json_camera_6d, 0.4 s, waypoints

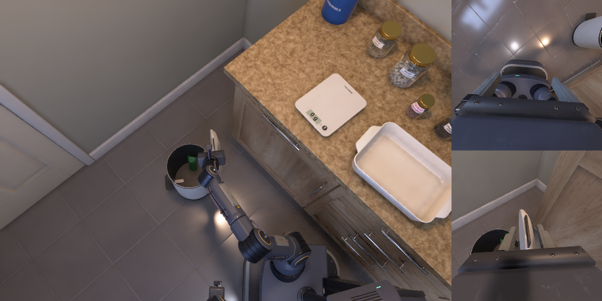R -55 -15 1427, 5 -52 85, 99 -11 -12, 44. L -31 510 1077, -2 32 95, 5 -94 32, 110. Camera 1968, 2 -32 -95
{"right": {"position": [-0.055, -0.015, 1.427], "rotation": [-0.156, -0.846, -0.510, 0.987, -0.109, -0.121], "gripper": 0.044}, "left": {"position": [-0.031, 0.510, 1.077], "rotation": [-0.999, -0.050, -0.002, 0.047, -0.945, 0.324], "gripper": 0.110}}

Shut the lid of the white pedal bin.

{"right": {"position": [-0.119, -0.007, 1.431], "rotation": [-0.323, -0.723, -0.610, 0.941, -0.175, -0.291], "gripper": 0.033}, "left": {"position": [-0.032, 0.510, 1.078], "rotation": [-0.999, -0.050, -0.002, 0.047, -0.945, 0.324], "gripper": 0.110}}
